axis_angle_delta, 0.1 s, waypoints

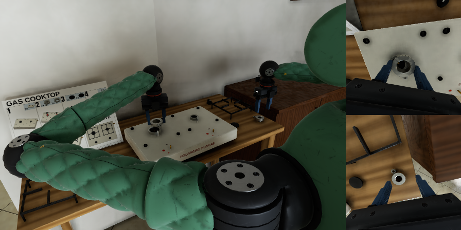R 682 -356 864, 0 1 -100, 7 -100 -1, 64. L 703 215 918, 0 0 -100, -19 -98 0, 56. Camera -139 432 1408, 83 -29 -47, -35 -93 -5

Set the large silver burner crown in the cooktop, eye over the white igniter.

right position: 0.0 0.0 -0.1; rotation: -0.99 -0.06 0.12 0.1
left position: -1.0 1.2 -0.2; gripper: 4.6
